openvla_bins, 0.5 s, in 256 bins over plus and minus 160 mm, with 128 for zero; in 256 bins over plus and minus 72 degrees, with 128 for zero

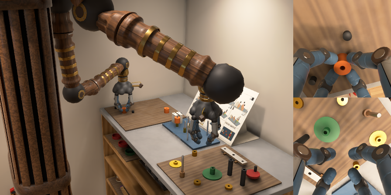R 246 176 1378, 1 93 36, -45 -32 83, 40, tips 0 -30 179, 30 0 179, 0 30 179, -30 0 179. L -141 66 2007, 1 93 36, 78 22 -59, 28, tips 0 25 178, 24 0 178, 0 -23 177, -24 0 178. Base. Camera 826, -1 -93 -36

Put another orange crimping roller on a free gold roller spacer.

128 128 128 128 128 128 51 128 128 128 128 128 128 128 128 128 128 128 128 131 118 122 128 129 128 12 128 112 117 103 128 111 128 152 110 153 128 110 128 128 128
